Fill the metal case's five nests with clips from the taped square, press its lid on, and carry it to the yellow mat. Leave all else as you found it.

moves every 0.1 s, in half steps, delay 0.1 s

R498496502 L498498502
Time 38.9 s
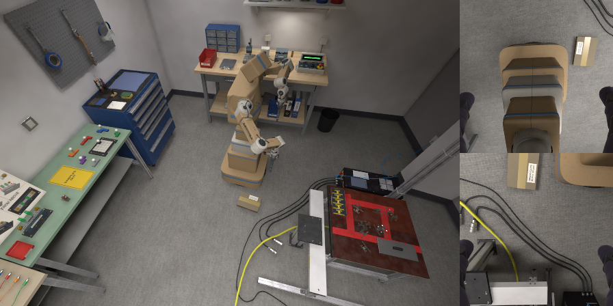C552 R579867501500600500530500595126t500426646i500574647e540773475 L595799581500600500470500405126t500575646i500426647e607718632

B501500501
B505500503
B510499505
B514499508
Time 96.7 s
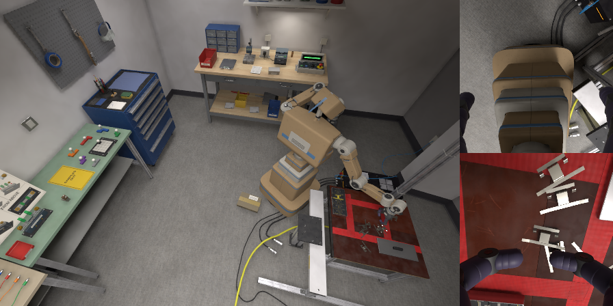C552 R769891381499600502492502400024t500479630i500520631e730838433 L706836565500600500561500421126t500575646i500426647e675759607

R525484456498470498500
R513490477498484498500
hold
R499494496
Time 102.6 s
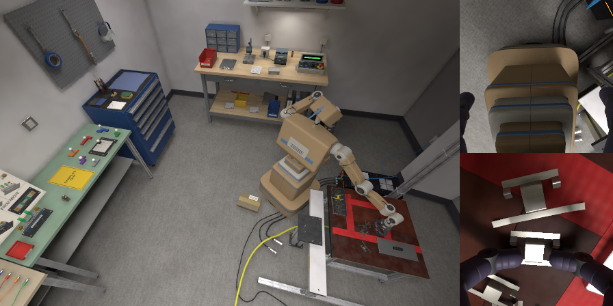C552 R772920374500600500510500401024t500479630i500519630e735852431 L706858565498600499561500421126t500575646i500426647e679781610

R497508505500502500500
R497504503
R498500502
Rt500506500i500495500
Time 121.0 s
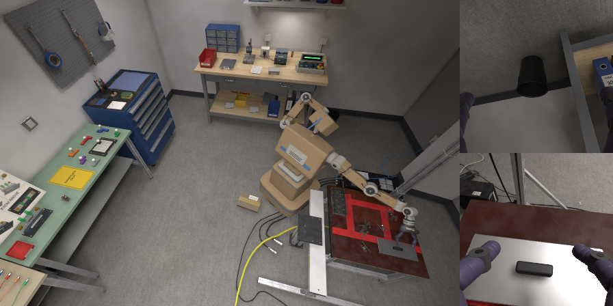C552 R791894339488565425401499516075t500454646i500546646e754861431 L723876635530583548416500554126t500575646i500426647e664800632

R497536503e515530511 L496534501e508536500
R496528501e514524509 L496526499e504530499
R496516501502500500500e514518507 L496514499e502524498
Re507506505 L498500500
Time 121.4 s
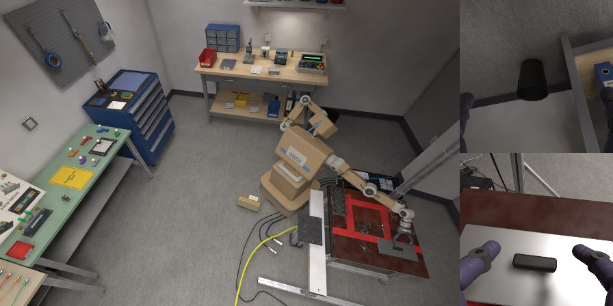C552 R791904339488565425401499516075t500454646i500546646e757868433 L723885635530583548416500554126t500575646i500426647e664809633

hold
R496496501500500498500
hold
hold
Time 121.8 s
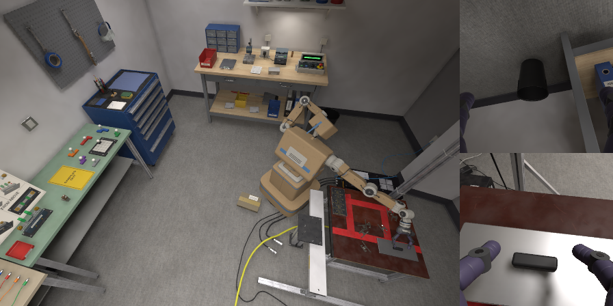C552 R791904339488566425401500516075t500454646i500546646e758868434 L723884635530583548416500554126t500575646i500426647e664809633

R499510504t500502500i500497500
R501524504t500506500i500491500
R501534504t500502500i500496500
R499536504500502500500t500499500i500501500 L498498498502500498500
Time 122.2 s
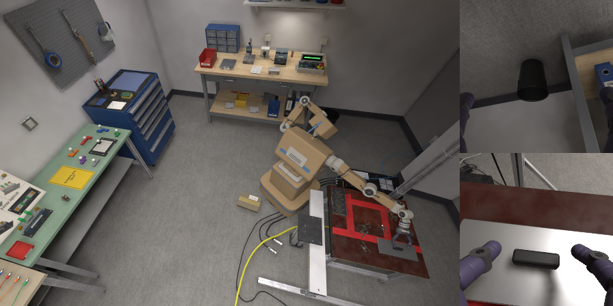C552 R791907339488565425401500516070t500456646i500543646e758869434 L723884635530583548416500554126t500575646i500426647e664809633

R498534502
R498526502 L496498501500500500500
R497512503
L498498500
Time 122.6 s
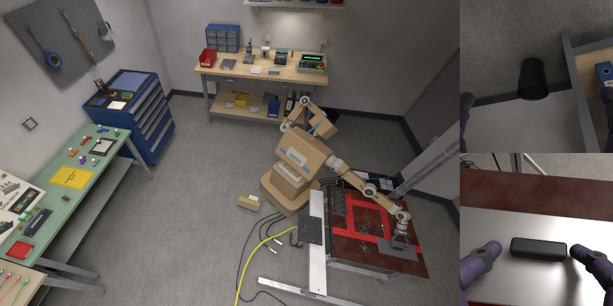C552 R792915340487565425401500517071t500456646i500543646e758871435 L723884635531582548416500554126t500575646i500426647e664809633

hold
Rt500503495i500496493
Rt500505493
Ri500496493
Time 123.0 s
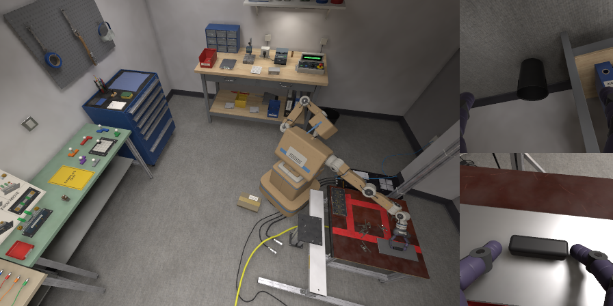C552 R792915340487565425401500517066t500458643i500540643e758871435 L723884635530582548416500554126t500575646i500426647e664809633

Rt500504494i500496494
Rt500503495i500495493
Rt500503496i500500501
Rt500502500i500499501
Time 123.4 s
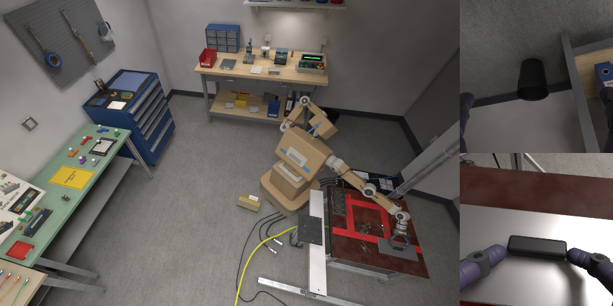C552 R791915340487565425401500517058t500462637i500537636e758872435 L723884635530582548416500554126t500575646i500426647e664809633

Rt500506504i500488499
Rt500513501i500476492
Rt500519497i500471488
Rt500520495i500473489
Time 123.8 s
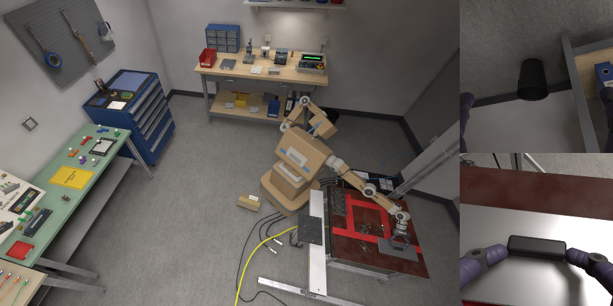C552 R792915340487565425401500517054t500464639i500535637e758871435 L723885635530582548416500554126t500575646i500426647e664809633

Rt500521492i500474488
Rt500518492i500478489
hold
hold
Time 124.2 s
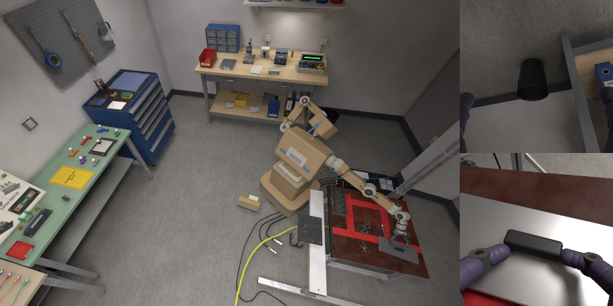C552 R792915339488565425401501517047t500465639i500529635e758872435 L723885635530582548416500554126t500575646i500426647e664809633

hold
hold
hold
R495496503
Ri500479490
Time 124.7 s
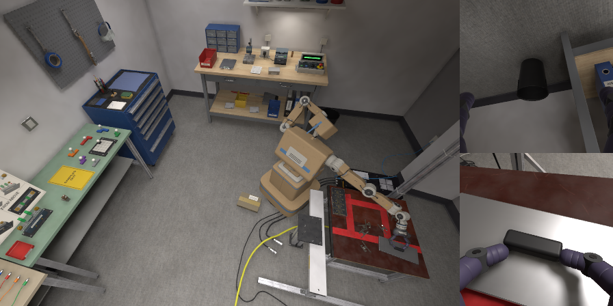C552 R792915340488565425401500517049t500464639i500529634e758872435 L723885635530582548416500554126t500575646i500426647e664809633

hold
hold
R495496505500494502500
R493496508500490502500
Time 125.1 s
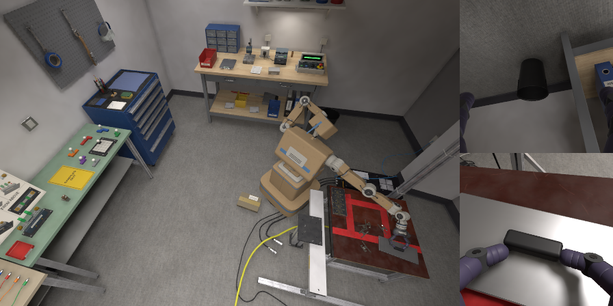C552 R791915340488565425401500516049t500464639i500530634e758872435 L723885635530582548416500554126t500575646i500426647e664809633

R492494512500488502500e500528510
R484496514500486502500e501536514
R480498512500486502500e492546512
R480496510500488502500e488546509
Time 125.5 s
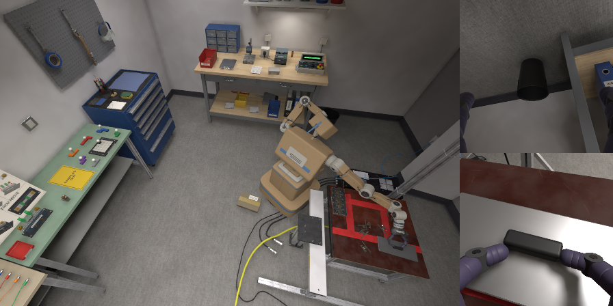C552 R790915342496566425400501506049t500464639i500529634e758878437 L723885635530582548416500554126t500575646i500426647e664809633

R484496512500486502500
R486498511500486502500
R486498511500486502500
R486498511500486502500t500520492i500480492
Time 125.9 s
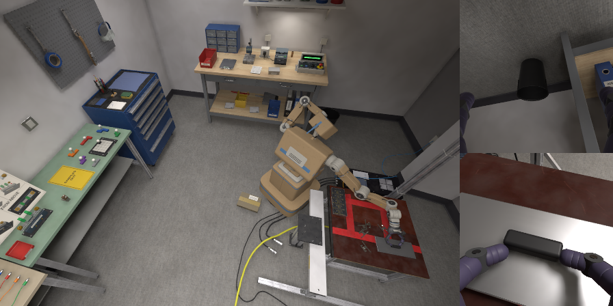C552 R787915344505566425400500494049t500464639i500529634e753891439 L723884635530582548416500554126t500575646i500426647e664809633

R486498511500486502500
R486496509500486502500
R488496509500486502500
R488496509500486502500
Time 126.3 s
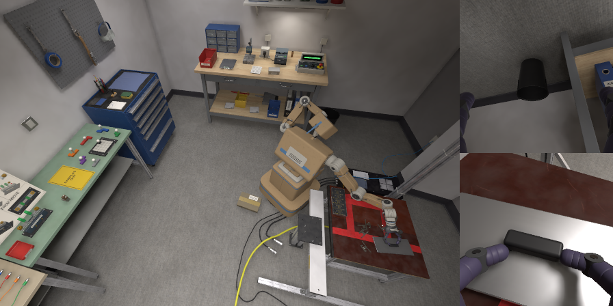C552 R784915346513566426401500483049t500464639i500530634e749897440 L723885635530582548416500554126t500575646i500426647e664809633

R488496509500488502500
R491496506500490502500t500513496i500484494
R495498503t500505499i500494499
Rt500499502i500501502
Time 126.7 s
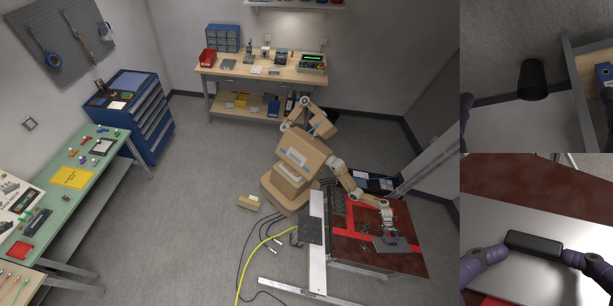C552 R783915348518566427403500476049t500464639i500530634e747900441 L723885635530582548416500554126t500575646i500426647e664809633

Rt500497504i500503505 L498498500
Rt500494506i500504507
Rt500493507i500511512
R498496500t500494504i500510508
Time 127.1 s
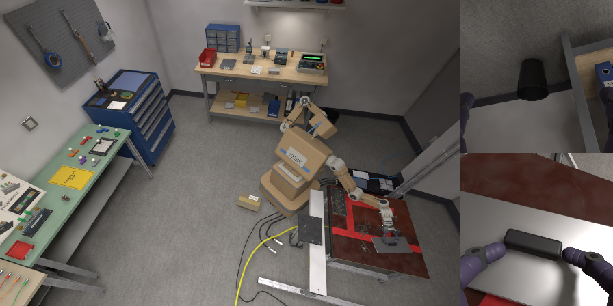C552 R783915348517566427403499476061t500458645i500536643e747900441 L723885635530582548416500554126t500575646i500426647e664809633

Ri500508504
Rt500497499
Rt500499498i500502500
Rt500498498
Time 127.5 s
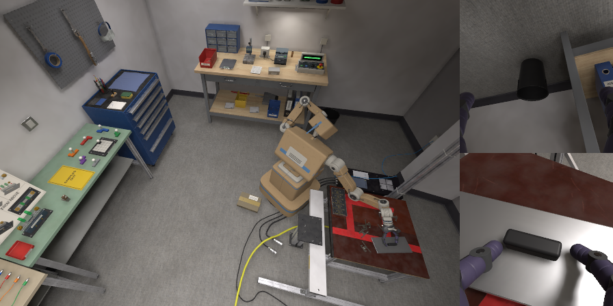C552 R783915348517566427403499476071t500456646i500544647e747900441 L723885635530582548416500554126t500575646i500426647e664809633

Ri500501500
Rt500499501i500501500
hold
R498496500500500498500
Ri500502500
Ri500501500
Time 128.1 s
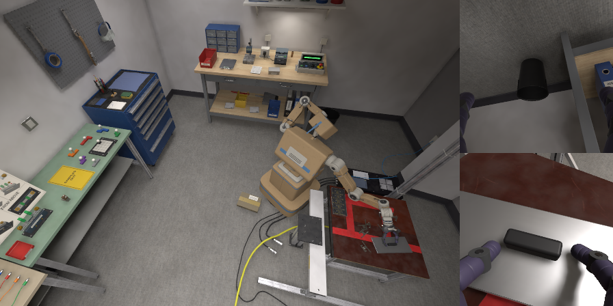C552 R783915348517566427403499476073t500454646i500544647e747900441 L723885635530582548416500554126t500575646i500426647e664809633

hold
Ri500501500
R500498498
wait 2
R500496498504502499500
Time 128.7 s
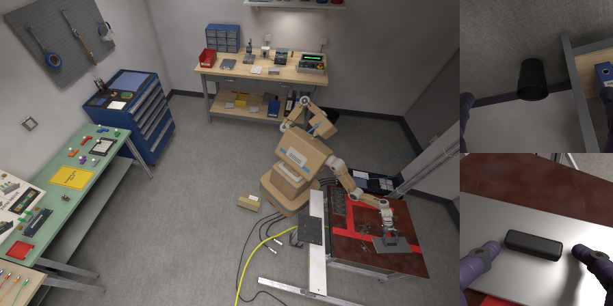C552 R783915348517566427403500476074t500454646i500545647e747900441 L723885635530582548416500554126t500575646i500426647e664809633

R502496498506506501500
R503496497511510502500
R504496499515512503500
R502496500519512502500i500499500
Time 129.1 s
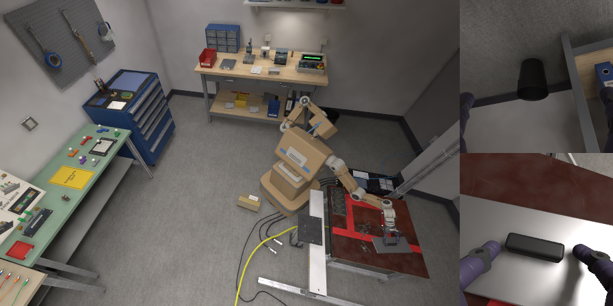C552 R784915347513571430402500482075t500454646i500546647e749896439 L723885635530582548416500554126t500575646i500426647e664809633

R502496498519512502500
R503496497516512501500
R503496497516514501500i500498500
R503496497518514500500
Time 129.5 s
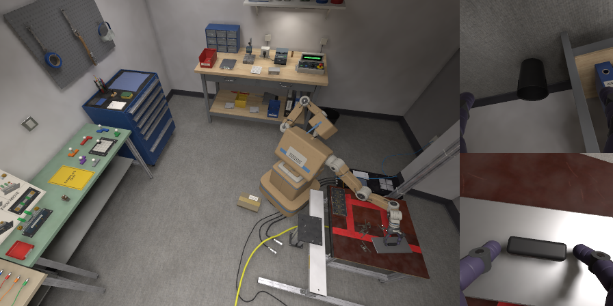C552 R785915347504580441400499492075t500455646i500547646e754880434 L723885635530582548416500554126t500575646i500426647e664809633

R502496498518512500500
R500496498512508499500
R500496498508506498500i500497500
R500496498504504499500i500499500
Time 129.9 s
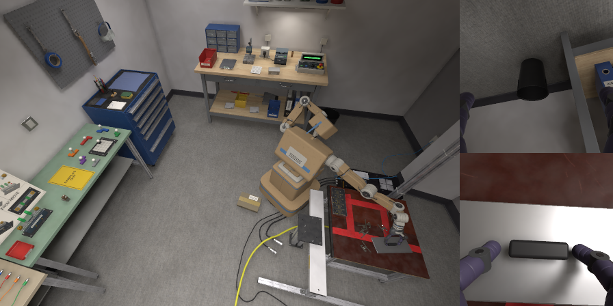C552 R785915346500586449400500500074t500454646i500546646e755868431 L723885635530582548416500554126t500575646i500426647e664809633

R498498500502502500500
hold
Rt500504496i500493493
Rt500509492i500488486
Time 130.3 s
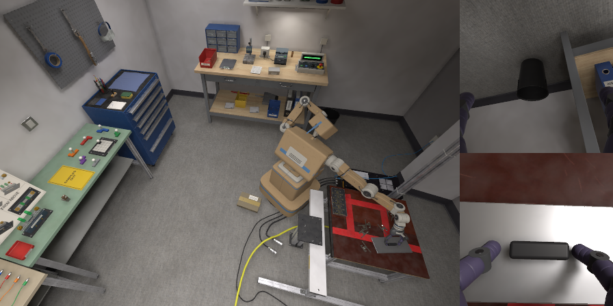C552 R785915346499587450400500501074t500455646i500545646e755867431 L723885635530582548416500554126t500575646i500426647e664809633

R498496500t500511486i500491489
Rt500513495i500492502
Rt500513503i500483504
Rt500516505i500471499
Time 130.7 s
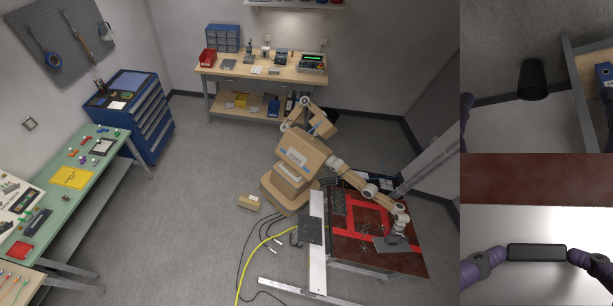C552 R785914346499586450400500501055t500465639i500537641e755867431 L723885635530582548416500554126t500575646i500426647e664809633

Ri500469493
Rt500517494i500469487
Rt500519492
hold
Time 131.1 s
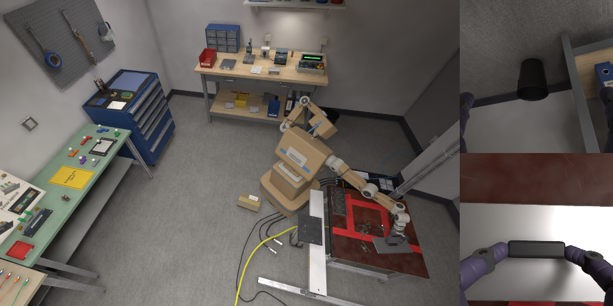C552 R785914346500586450400500500054t500464642i500535642e755867431 L723885635530582548416500554126t500575646i500426647e664809633

Rt500518494i500471488
hold
R497496503 L498492500
R497488503e500486500 L498482500e502488498
R496478501500500500500e500472500 L496472499e499478496
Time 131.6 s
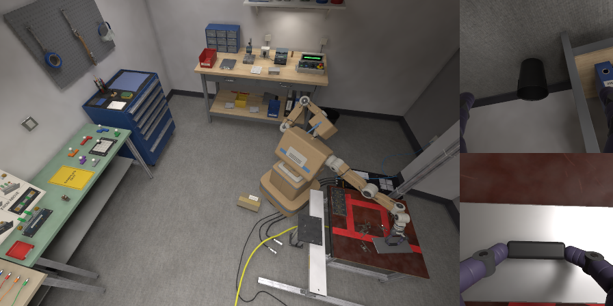C552 R785914346500587450400500500054t500464641i500534641e755867431 L723884635530582548416500554126t500575646i500426647e664809633

R496466501e500464498 L496466499e499472494
R497458503e498460498 L498462500500500498500e499468494
R496448501e497452497 L498452500e498460492
R496444501e497448497 L496446501e496460493
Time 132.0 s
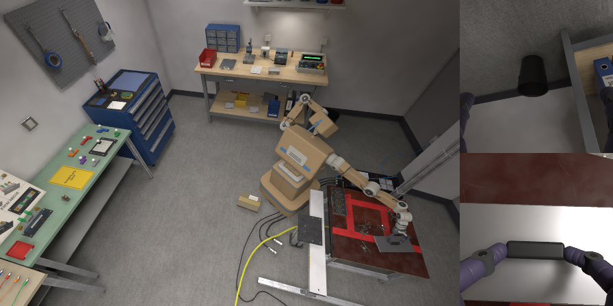C552 R785907346500587450400500500054t500463641i500533640e754859430 L723875635531582548416500554126t500575646i500426647e662802632

R497446503502500498500e498452498 L496446501e496462493
R497450503e497456497 L498452500e498464492
R498456500500500500500e498460498 L498458500502500500500e500466492
R498458500e498462498 L498460500e503466493
